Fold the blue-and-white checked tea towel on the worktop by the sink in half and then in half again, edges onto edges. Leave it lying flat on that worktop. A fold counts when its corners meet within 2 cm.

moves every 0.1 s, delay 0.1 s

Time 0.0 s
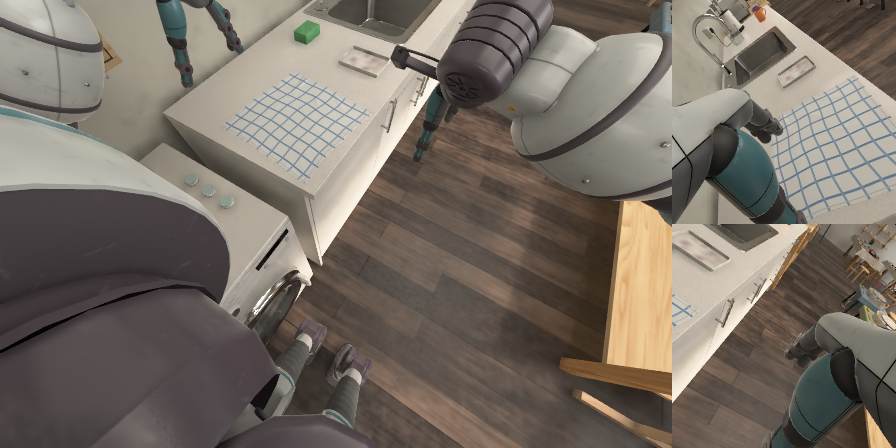C565 R551593349500600500553500585119t521486652i530630654m506630655e631562264 L431572380500600501447500415119t521513652i530370654m506370654e356596304 E532566

hold
Le505505503
Le513513507
Le520519510
Le523520511
Le524519512
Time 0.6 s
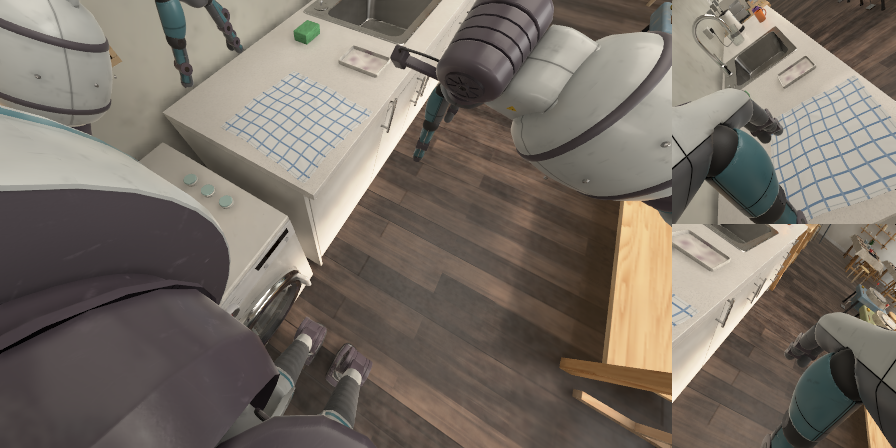C565 R551593349500600500553500585119t521486652i530630654m506630655e631562264 L431572380500600501447501415119t521513652i530370654m506370654e361601306 E532566

Le525518512
Le524516512
hold
L501500500
L500499500
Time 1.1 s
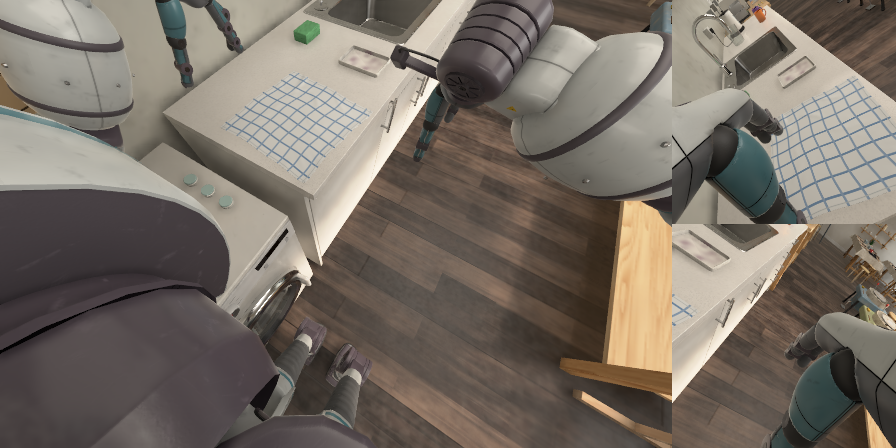C565 R551593349500600500553500585119t521486652i530630654m506630655e631562264 L431572380500600500447501415119t521513652i530370654m506370654e372610311 E532566

hold
hold
hold
R500501500 L500501501e503502500
R500502500e499497497 L500502500e504502497
R500502500e498493494 L500502500e504499492
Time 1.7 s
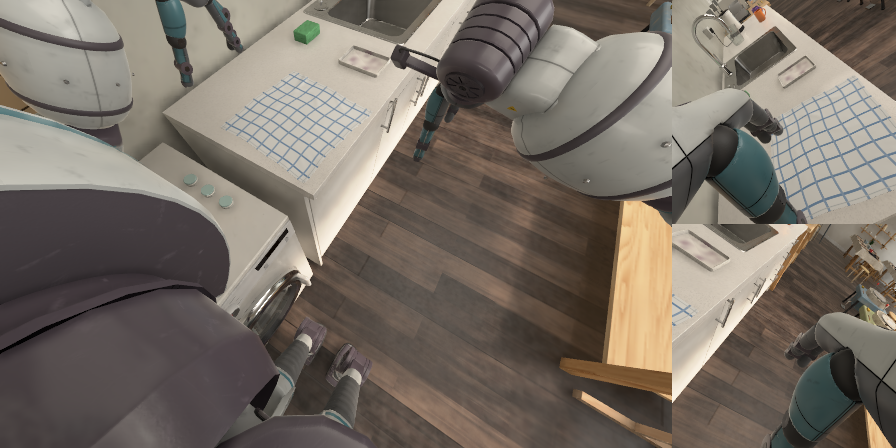C565 R551593349500600500553500585119t521486652i530630654m506630655e631562264 L431572380500600500447500415119t521513652i530370654m506370654e372609311 E532566

R500502500e497489491 Le504496488
Re496485488 Le505494485
Re495483487 Le505494483
Re494481486 Le504493483
R500501500e494482487 Le504493484
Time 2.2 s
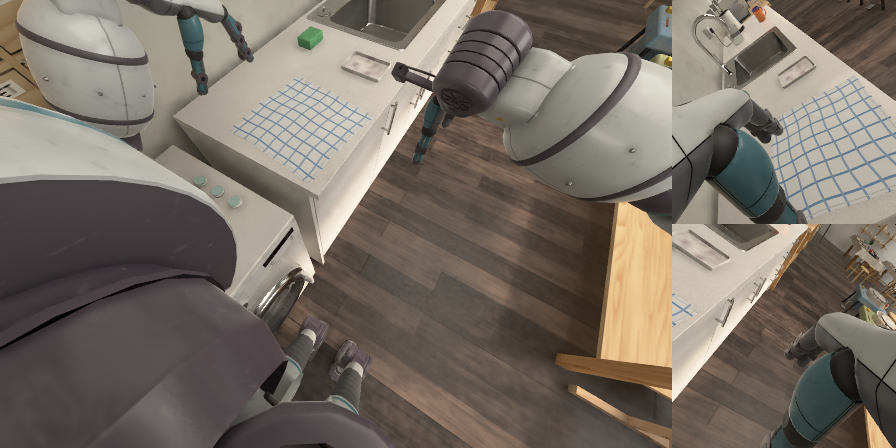C565 R554602354500600500553500585119t521486652i530630654m506630655e633564265 L434580385500600500447501415119t521513652i530370654m506370654e377616311 E532566

R500500500e494484488 L500500499e504493487
R500499500e495488491 L500499499e503495491
R500499499e498493494 Le502497495
R500500500
hold
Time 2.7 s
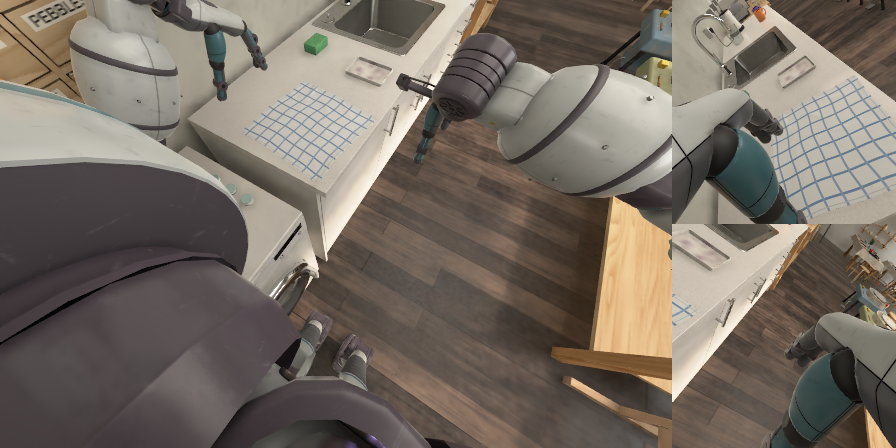C565 R559610361500600500553500585119t521486652i530630654m506630655e635565267 L438589392500600500447500415119t521513652i530370654m506370654e383621313 E532566

hold
hold
hold
E500493
E502473
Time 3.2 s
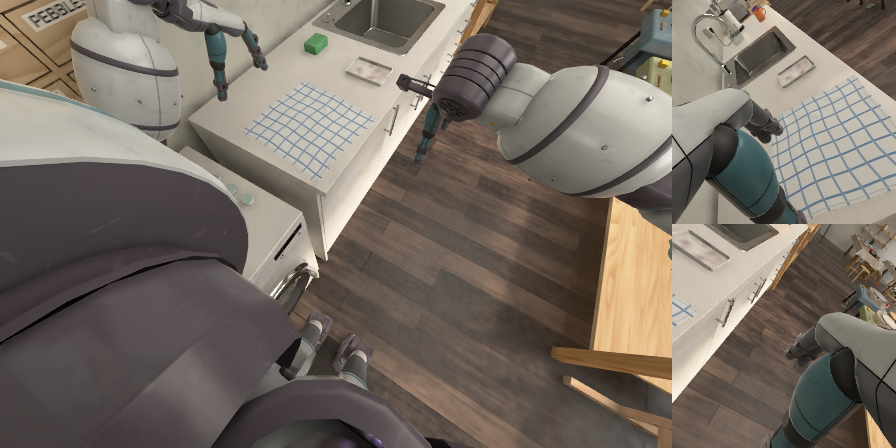C565 R559610361500600500553500585119t521486652i530630654m506630655e635565267 L438589392500600500447500415119t521513652i530370654m506370654e383621312 E532566

E503448
E504432
E504438
hold
hold
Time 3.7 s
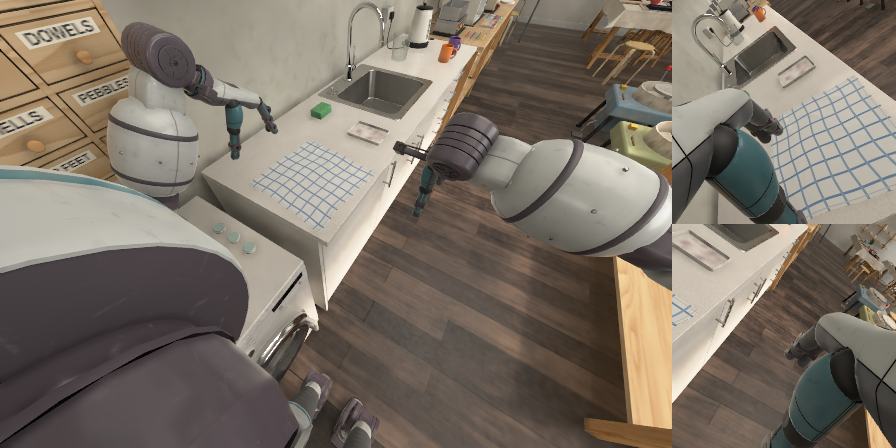C552 R560613357500600500554500584119t521486652i530630654m506630655e635569261 L440592389500600500446500416119t521513652i530370654m506370654e384625310 E533553

hold
hold
hold
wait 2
R489505506t500503501i500497501m500497500 L501509511500499500500t500497501i500503501m500503500e485491495
R478510514500501500500t500506501i500494501m500493500 L502520522500498500500t500494501i500506501m500507500e470481491
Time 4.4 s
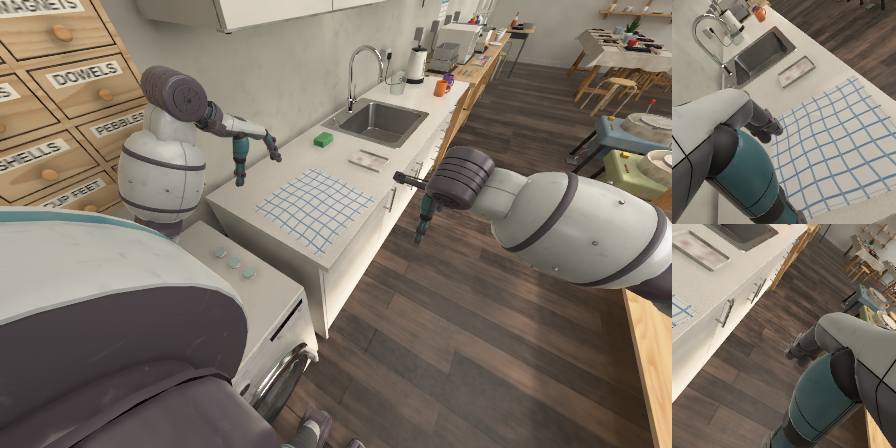C548 R561615355500600500555500584119t521486652i530630654m506630655e635570259 L441593388500600500446500416119t521513652i530370654m506370654e385626310 E533549

R465515522500502500500t500509501i500491501m500490500 L502530533500497501500t500491501i500509501m500510500e471481493
R460518526500503500500t500510500i500490500m500489500 L502535540501496500500t500490500i500510500m500511500e488492498
R457520528t500510500i500490500m500489500 L503537544502496500500t500490500i500510500m500510500e503501502
R457520528501502499500t500511500i500490500m500490500e464495539 L504538544502496500500t500489500i500510500m500510500e510506504
R457519527501503499500t500511500i500490500m500490500e463491539 L505537543502496500500t500489500i500510500m500511500
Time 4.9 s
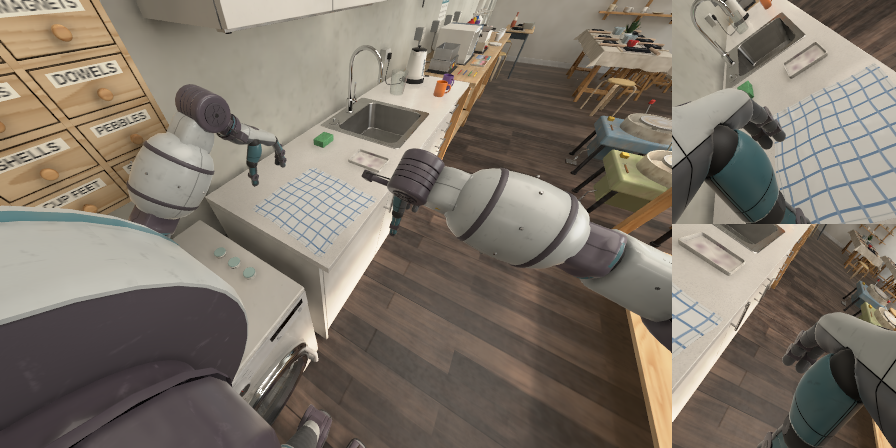C548 R545622366500600499557501582097t522499653i530616655m506617654e622575274 L443607405499600500450499413097t522501653i530384655m506383654e377620309 E533549

R457518527501503500500t500511500i500489500m500489500 L504538542502496500500t500489500i500511500m500511500
R456521527t500505500i500499500m500499500 L504539543502496500500t500492500i500503500m500502500
R456518528501502500500t500515500i500493500m500496500e458494532 L504538544502496500500t500501500m500501500
R459518526501502500500t500501500i500499500e458491530 L504536542502496501500t500499500i500501500m500502500
R463516524501502500500t500503500i500498500m500498500 L504533538503496501500t500495500i500504500m500502500
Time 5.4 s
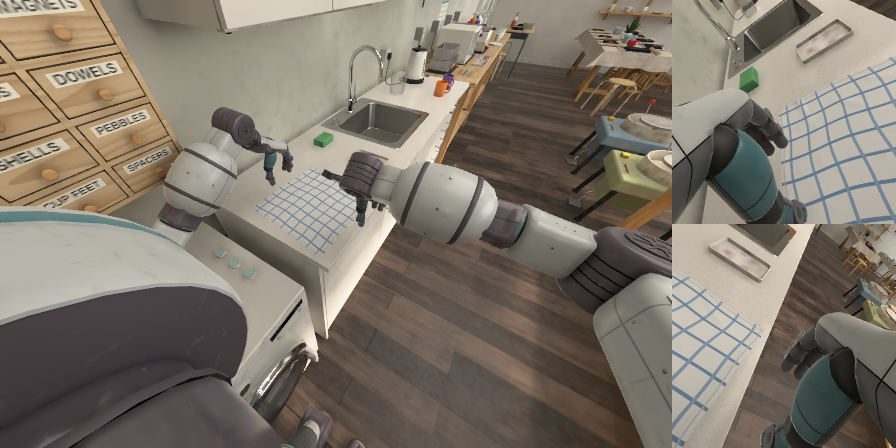C548 R523632380500600499561500579072t522513653i530605655m506607654e601573293 L445626427498600500456499410073t522488653i530394655m506394654e384622315 E533549

R470515518501502500500t500496500i500500499m500498500 L503526530t501481499i500512499m500506499
R478509514t500498500i500499500 L503519522502498500500t500499500i500501500m500502500
R489504507 L501509512i500498500
R496502502 L501504504
hold
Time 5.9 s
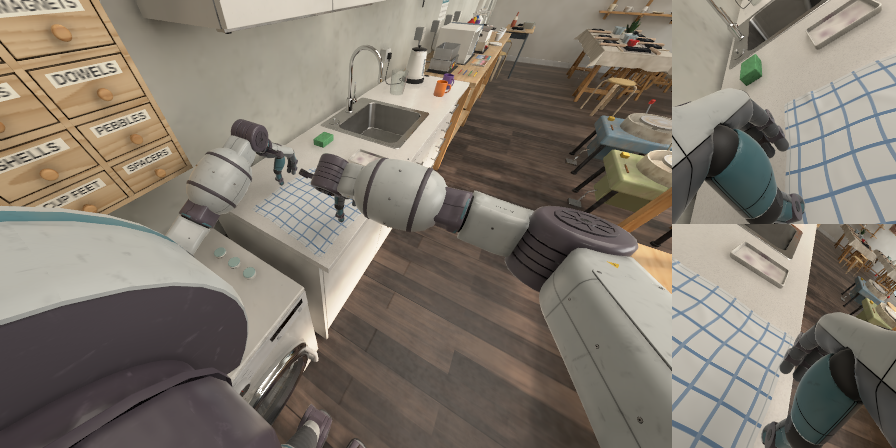C548 R509638389501600500563499578068t521514653i530602655m506603655e586573301 L446639440497600501460500408063t522483653i530399655m506398654e391623320 E533549

hold
R500501501 L500502500
R499511504 L499511502
R498521507 L498521504500499500500
R498524507501499501500 L498524505
